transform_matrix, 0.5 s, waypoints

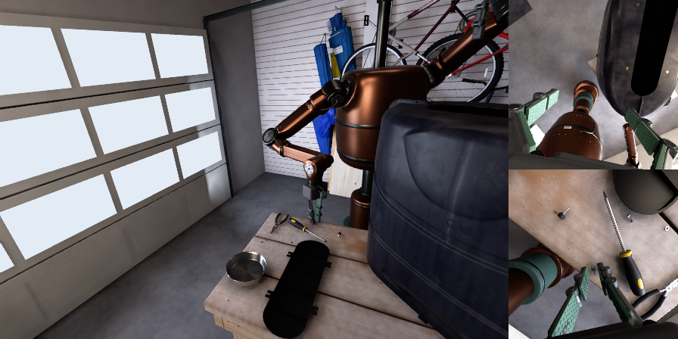R 227 -444 981, 0 0 -100, 30 -95 0, 22. L 510 -15 1671, 0 0 -100, 0 -100 0, 138. Camera 1146 -848 1656, -91 14 -38, 19 98 -10
right matrix: 0.954 0.298 -0.003 0.227 0.298 -0.954 0.002 -0.444 -0.002 -0.003 -1.000 0.981; gripper: 0.022
left matrix: 1.000 0.001 0.000 0.510 0.001 -1.000 0.000 -0.015 0.000 0.000 -1.000 1.671; gripper: 0.138

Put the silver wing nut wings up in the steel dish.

right matrix: 0.957 0.290 -0.003 0.228 0.290 -0.957 0.003 -0.445 -0.002 -0.004 -1.000 0.974
